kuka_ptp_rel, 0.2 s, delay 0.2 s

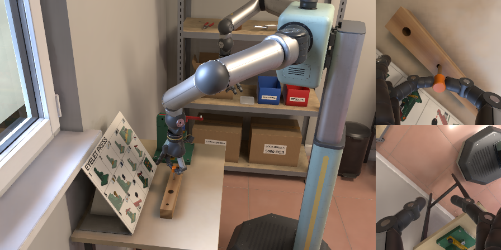R joints 98 51 -116 120 -71 -5 3, 430 -249 203, 0 0 -100, -90 44 0, 39, tips 0 -29 145, 23 102 129, 0 27 147, -23 102 129. L joints 85 64 -120 104 -54 -11 96, 435 381 86, 3 -1 -100, -86 51 -3, 12, tips 0 17 129, 23 -79 145, 0 -13 131, -23 -84 143. Torso joints 824. Base. Camera -59 1522 944, 32 -83 -47, -93 -37 1

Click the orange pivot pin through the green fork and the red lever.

R: GRIP(38.6)
L: PTP_REL {A1 0.02, A2 -0.01, A3 0.08, A4 0.00, A5 -0.09, A6 0.02, A7 0.03}
L: GRIP(0.0)
